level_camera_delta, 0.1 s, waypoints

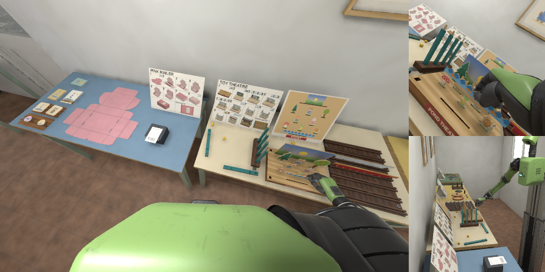R 560 737 158, 0 91 41, -3 -41 91, 0, tips 19 59 117, 21 71 127, 3 65 128, -9 33 67. Base. Camera 1657, 0 86 51, 100 0 0

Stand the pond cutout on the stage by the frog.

R495508498500501500501t498512492i500490498m500491496r500500500 B500500499
